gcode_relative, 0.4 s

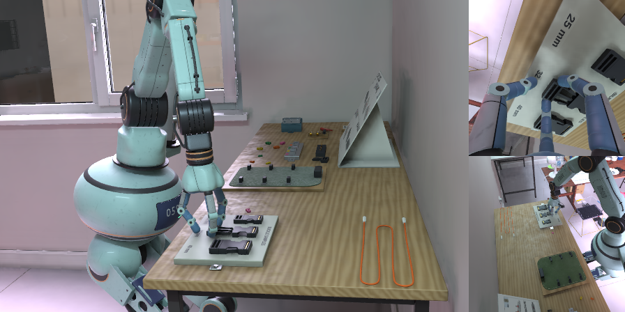R 337 -295 31, 5 1 -100, 96 29 5, 40, tips 0 -27 147, 26 14 147, -25 13 147. Base. Camera 989 -1335 482, -47 85 -23, 88 47 -5

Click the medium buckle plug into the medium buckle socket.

G91 G1 X2.0 Y1.3 Z-0.5 A-0.1 B1.4 C1.1 S25.8
M100 (index) -2.0 0.0 -1.0
M100 (middle) 2.2 0.1 -1.1
